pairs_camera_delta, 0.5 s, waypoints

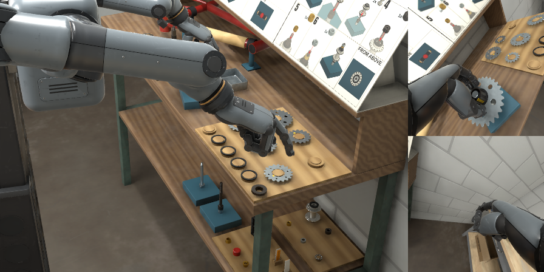R 96 35 1260, 9 83 55, 99 -1 -15, 0, tips 35 77 95, 30 110 121, 6 40 65, -13 38 60. L -17 -229 2060, -1 83 56, -100 -3 2, 51, tips 17 -13 123, 27 -80 125, 6 -80 125, -13 -40 66. Base. Camera 1094, 0 -83 -56

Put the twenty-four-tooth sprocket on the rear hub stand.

R: thumb thumb_x=+0 thumb_y=+0 thumb_z=+0 index index_x=+0 index_y=-1 index_z=+0 middle middle_x=+0 middle_y=+0 middle_z=+0 ring ring_x=+0 ring_y=+0 ring_z=+0 | L: position x=+1 y=-23 z=-17 grip=+13 thumb thumb_x=+0 thumb_y=+6 thumb_z=+0 index index_x=+0 index_y=-6 index_z=+0 middle middle_x=+0 middle_y=-7 middle_z=+0 ring ring_x=+0 ring_y=+0 ring_z=+0 | base forward=+0 left=+0 turn_left=+0.0
